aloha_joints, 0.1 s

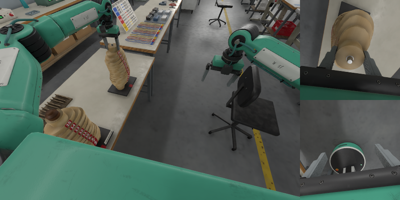R joints 82 41 -75 98 -94 100 -120, 611 -210 1054, 0 0 -100, -9 -100 0, 110. L joints 96 38 -93 55 -87 92 -158, 760 395 1074, 1 0 -100, -8 100 0, 58. Torso joints 675. Base. Camera 129 16 1457, 59 13 -80, 22 -98 0
[1.673, 0.671, -1.630, 0.968, -1.511, 1.609, -2.764, 0.52, 1.435, 0.717, -1.304, 1.702, -1.649, 1.754, -2.092, 1.00, 0.675, 0.000, 0.000, 0.000]

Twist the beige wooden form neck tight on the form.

[1.673, 0.670, -1.634, 0.972, -1.516, 1.611, -2.768, 0.65, 1.435, 0.717, -1.304, 1.703, -1.649, 1.754, -2.092, 1.00, 0.674, 0.000, 0.000, 0.000]
